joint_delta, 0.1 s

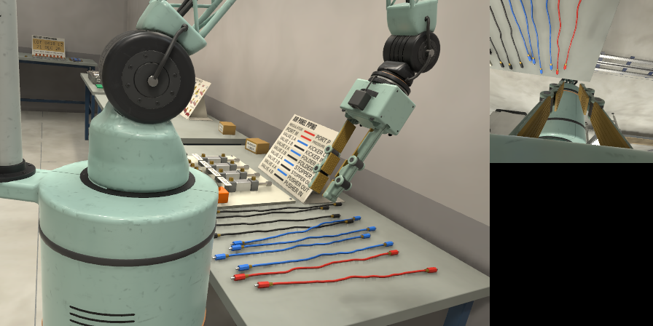R joints 66 31 132 -3 45 -2, 178 -367 269, -22 41 -89, -89 -47 0, 41. Torso joints 240. Base. Camera -617 -176 534, 96 -1 -29, 3 -99 13

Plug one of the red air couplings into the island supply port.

R465524507523562514490 B500500500
